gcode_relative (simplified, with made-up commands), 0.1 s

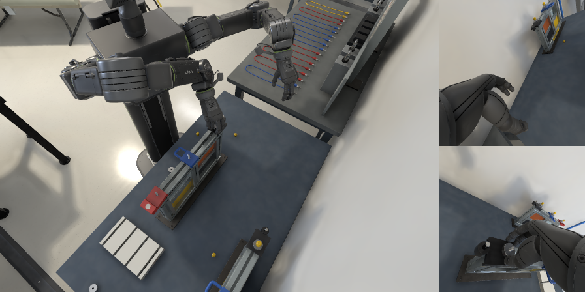R 342 106 272, 0 0 -100, 99 -13 0, 27, tips 6 25 105, 23 64 108, 3 65 109, -8 34 56, -18 33 49. L 395 356 343, 0 0 -100, -98 18 0, 62, tips 13 -2 104, 20 -76 105, 5 -77 105, -8 -33 56, -18 -33 50. Base. Camera 748 -193 965, -40 32 -86, 59 81 2

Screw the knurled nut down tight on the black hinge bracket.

T1 G91 G1 X0.0 Y0.0 Z0.0 A0.1 B-0.3 C10.8 S29.0
T1 M100 (thumb) 0.7 -5.7 0.2
T1 M100 (index) -0.8 1.3 -1.0
T1 M100 (middle) 0.0 1.9 -0.9
T2 G91 G1 X0.4 Y-0.1 Z-0.1
